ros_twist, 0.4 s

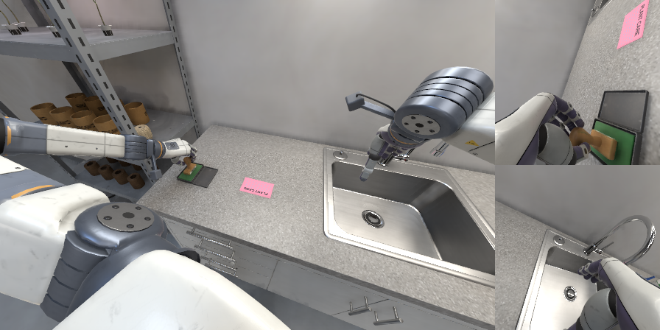R 559 -2 244, 0 0 -100, 100 0 0, 96, tips 15 -12 123, 21 106 124, 4 106 125, -13 107 122, -28 104 102. L 359 561 80, 30 29 -91, -92 34 -19, 24, tips 15 -27 124, 21 -65 125, 4 -67 125, -12 -61 122, -28 -63 109. Base. Camera 115 51 536, 57 45 -69, 62 -78 0

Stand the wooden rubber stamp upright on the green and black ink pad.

right_twist: {linear: {x: 0.000, y: 0.000, z: 0.000}, angular: {x: 0.00, y: 0.00, z: 0.00}}
right_gripper: {position: 0.096}
right_thumb: {thumb_x: 0.000, thumb_y: 0.000, thumb_z: 0.000}
right_index: {index_x: 0.000, index_y: 0.000, index_z: 0.000}
right_middle: {middle_x: 0.000, middle_y: 0.000, middle_z: 0.000}
right_ring: {ring_x: 0.000, ring_y: 0.000, ring_z: 0.000}
right_little: {little_x: 0.000, little_y: 0.000, little_z: 0.000}
left_twist: {linear: {x: 0.000, y: 0.000, z: 0.000}, angular: {x: 0.00, y: 0.00, z: 0.00}}
left_gripper: {position: 0.047}
left_thumb: {thumb_x: -0.001, thumb_y: 0.048, thumb_z: 0.002}
left_index: {index_x: 0.001, index_y: -0.044, index_z: 0.001}
left_middle: {middle_x: 0.000, middle_y: -0.040, middle_z: 0.001}
left_ring: {ring_x: 0.000, ring_y: -0.042, ring_z: 0.000}
left_little: {little_x: -0.003, little_y: -0.040, little_z: 0.000}
cmd_vel: {linear: {x: 0.000, y: 0.000}, angular: {z: 0.000}}
